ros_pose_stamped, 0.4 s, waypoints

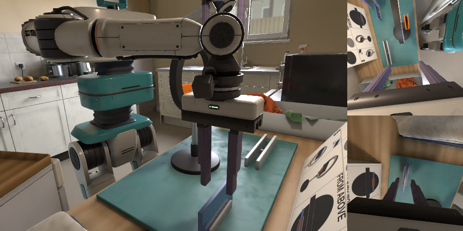R 622 -149 922, 0 0 -100, -99 -15 0, 40. L 409 184 1194, 0 0 -100, -99 -15 0, 100. Base. Camera 815 -452 1161, -68 67 -29, 71 70 -4
right_pose: {position: {x: 0.6216, y: -0.1493, z: 0.9219}, orientation: {x: -0.758, y: 0.653, z: 0.001, w: 0.000}}
right_gripper: {position: 0.0404}
left_pose: {position: {x: 0.4092, y: 0.1840, z: 1.1940}, orientation: {x: 0.757, y: -0.653, z: 0.001, w: 0.000}}
left_gripper: {position: 0.0997}
base: {forward: 0.0000, left: 0.0000, turn_left: 0.000}

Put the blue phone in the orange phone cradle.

right_pose: {position: {x: 0.6215, y: -0.1484, z: 0.8825}, orientation: {x: -0.758, y: 0.652, z: 0.001, w: 0.000}}
left_pose: {position: {x: 0.4093, y: 0.1840, z: 1.1940}, orientation: {x: 0.758, y: -0.653, z: 0.000, w: 0.001}}
base: {forward: -0.0002, left: 0.0000, turn_left: 0.000}
